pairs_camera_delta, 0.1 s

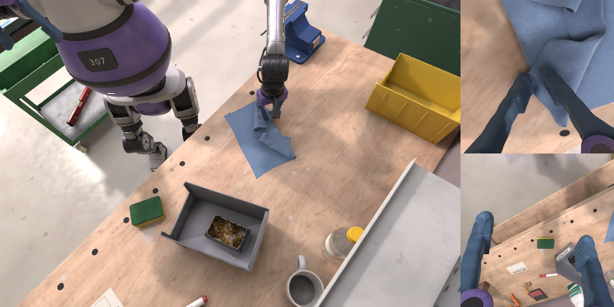R -433 -250 592, 11 45 88, 99 -11 -7, 100. L 133 -131 917, 6 47 88, -95 30 -9, 13. Camera 783, -11 -45 -89

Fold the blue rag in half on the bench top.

R: position x=+0 y=+0 z=+0 | L: position x=-2 y=+1 z=+2 rotation rx=-0.4 ry=-0.2 rz=+0.1 grip=-3
